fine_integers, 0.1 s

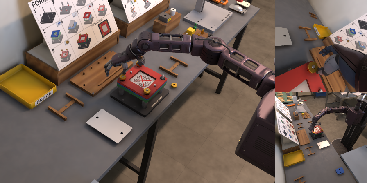R 689 -30 111, -1 0 -100, 85 52 -1, 47, tips 9 21 104, 22 80 105, 7 81 105, -8 35 48, -17 34 43. Base. Camera 70 887 1080, 35 -63 -69, -81 -58 11
68876,-2990,11055,-15316,-27374,65,4738,852,2056,10410,2203,8030,10486,747,8077,10514,-796,3539,4764,-1748,3448,4311,0,0,0

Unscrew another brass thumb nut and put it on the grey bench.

68948,-1427,11131,-17167,-26332,-20,4382,1228,2404,10382,2206,8021,10486,759,8074,10488,-805,3556,4758,-1787,3460,4296,-9,11,1
